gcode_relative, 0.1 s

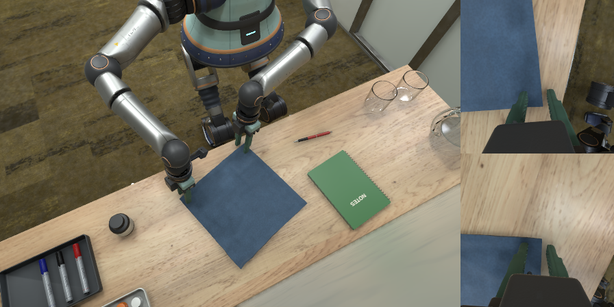R 512 -414 744, 9 -11 -99, -97 -25 -6, 28. L 438 -180 745, 11 -15 -98, -96 -27 -6, 29. Camera 828 -391 1592, -40 17 -90, 43 90 -2

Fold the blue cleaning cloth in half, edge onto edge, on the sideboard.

T1 G91 G1 X-0.2 Y0.0 Z0.3 A0.1 B-0.3 C-0.2 S0.0
T2 G91 G1 X0.0 Y0.0 Z0.0 A0.1 B0.2 C0.0 S0.0
